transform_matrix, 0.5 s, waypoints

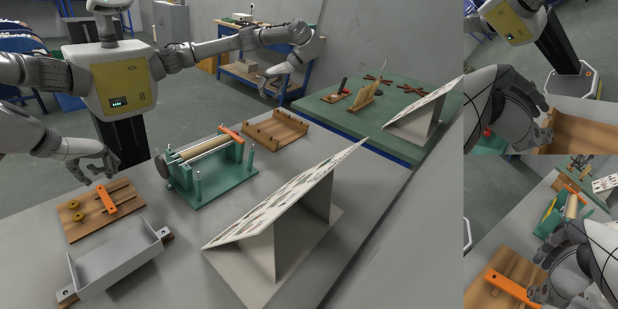R 537 -250 115, 0 1 -100, 1 100 1, 34, tips 14 26 134, 25 76 136, 7 75 135, -11 43 71. L 539 441 180, 0 0 -100, 71 70 0, 24, tips 15 -30 134, 25 -71 136, 6 -71 135, -12 -72 131. Base. Camera 1074 -296 554, -55 56 -62, 67 74 7
right matrix: -1.000 0.007 -0.001 0.537 0.007 1.000 0.006 -0.250 0.001 0.006 -1.000 0.115; gripper: 0.034; thumb: 0.014 0.026 0.134; index: 0.025 0.076 0.136; middle: 0.007 0.075 0.135; ring: -0.011 0.043 0.071
left matrix: -0.703 0.711 0.000 0.539 0.711 0.703 -0.001 0.441 -0.001 0.000 -1.000 0.180; gripper: 0.024; thumb: 0.015 -0.030 0.134; index: 0.025 -0.071 0.136; middle: 0.006 -0.071 0.135; ring: -0.012 -0.072 0.131
base: 0.000 0.000 0.000

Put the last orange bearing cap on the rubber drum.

right matrix: -1.000 0.004 -0.002 0.533 0.004 1.000 0.001 -0.253 0.002 0.001 -1.000 0.055; thumb: 0.015 0.025 0.134; ring: -0.011 0.044 0.071
left matrix: -0.703 0.711 0.000 0.539 0.711 0.703 -0.001 0.442 -0.001 0.000 -1.000 0.180; gripper: 0.025; index: 0.025 -0.071 0.135; middle: 0.006 -0.072 0.135
